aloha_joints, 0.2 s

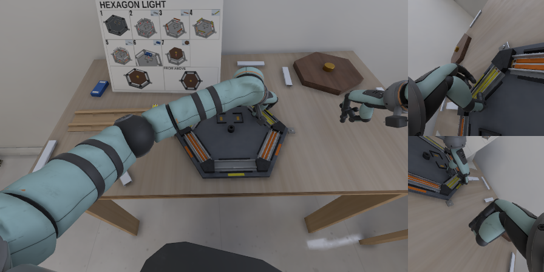R joints 57 74 -45 104 97 -65 27, 544 -268 102, 0 0 -100, 84 54 0, 0, tips 18 37 67, 15 39 104, 5 37 62. L joints 70 14 -50 69 57 -70 31, 609 -70 23, 18 7 -98, -69 72 -7, 16, tips 14 -19 90, 14 -59 92, 6 -37 62. Torso joints 230. Base. Head 12 46. Camera 145 15 494, 57 15 -81, 21 -98 -3
[1.214, 0.246, -0.870, 1.205, 0.988, -1.214, 0.533, 0.19, 0.014, -0.019, 0.090, 0.014, -0.059, 0.092, 0.006, -0.037, 0.062, 0.993, 1.300, -0.783, 1.821, 1.687, -1.140, 0.478, 0.00, 0.018, 0.037, 0.067, 0.015, 0.039, 0.104, 0.005, 0.037, 0.062, 0.230, 0.000, 0.000, 0.000, 0.210, 0.802]

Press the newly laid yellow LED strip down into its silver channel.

[1.222, 0.266, -0.858, 1.237, 1.019, -1.246, 0.534, 0.20, 0.014, -0.019, 0.090, 0.014, -0.059, 0.092, 0.006, -0.037, 0.062, 1.009, 1.279, -0.793, 1.818, 1.671, -1.152, 0.502, 0.00, 0.018, 0.038, 0.068, 0.014, 0.040, 0.104, 0.005, 0.036, 0.063, 0.230, 0.000, 0.000, 0.000, 0.209, 0.802]
